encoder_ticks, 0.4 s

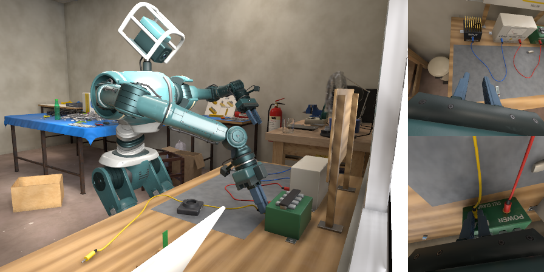R joints 91 32 -113 71 -105 49 50, 659 -230 48, 48 -2 -88, 2 100 -1, 9. L joints 109 94 -98 134 -102 62 28, 415 326 216, 62 -17 -77, -27 -96 0, 30. Torso joints 359. Base. Camera 903 -958 375, -51 84 -17, 85 52 2
3088,2417,766,2855,858,2607,2612,9,3285,3120,930,3577,891,2758,2372,30,359,0,0,2048

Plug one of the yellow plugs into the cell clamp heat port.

3085,2412,768,2843,867,2610,2600,30,3285,3120,930,3577,891,2758,2372,30,359,0,0,2048
